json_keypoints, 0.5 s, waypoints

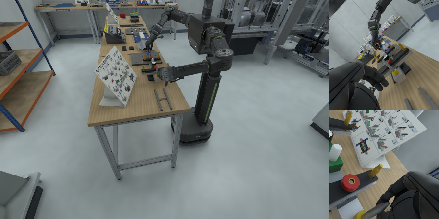R 446 -220 1034, 1 3 -100, 93 37 2, 0, tips 8 33 104, 17 48 106, 5 38 63, -9 35 56, -18 34 51. L 446 355 1070, -1 -34 -94, -1 94 -34, 52, tips 13 -7 105, 20 -71 106, 6 -72 105, -9 -34 55, -18 -33 50. Base. Camera 655 1177 1595, -19 -71 -67, -97 23 2
{"right": {"points": [443.9, -223.6, 1153.8, 436.3, -223.5, 1033.6, 454.8, -216.1, 1034.1], "thumb": [7.8, 33.1, 103.7], "index": [16.7, 47.6, 105.7], "middle": [5.5, 37.6, 63.2], "ring": [-8.8, 34.8, 56.2], "little": [-17.7, 33.6, 50.5]}, "left": {"points": [446.1, 395.6, 1182.8, 445.3, 388.5, 1057.8, 445.7, 320.9, 1082.3], "thumb": [12.6, -7.0, 104.7], "index": [19.7, -71.4, 105.6], "middle": [5.8, -71.7, 105.4], "ring": [-8.8, -34.2, 55.5], "little": [-17.6, -33.0, 49.8]}, "base": [0.0, 0.0, 0.000]}

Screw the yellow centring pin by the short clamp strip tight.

{"right": {"points": [443.1, -223.9, 1153.8, 432.1, -225.1, 1033.6, 457.2, -215.0, 1034.2], "thumb": [13.0, 23.6, 104.1], "index": [12.7, 53.8, 104.8], "middle": [5.5, 37.6, 63.1], "ring": [-8.8, 34.8, 55.4], "little": [-17.2, 33.7, 49.8]}, "left": {"points": [446.0, 395.1, 1183.1, 445.2, 388.1, 1058.0, 445.5, 320.3, 1082.5], "thumb": [12.7, -6.6, 104.7], "index": [19.7, -71.6, 105.6], "middle": [5.8, -71.8, 105.4], "little": [-17.4, -33.0, 49.8]}, "base": [0.0, 0.1, 0.000]}
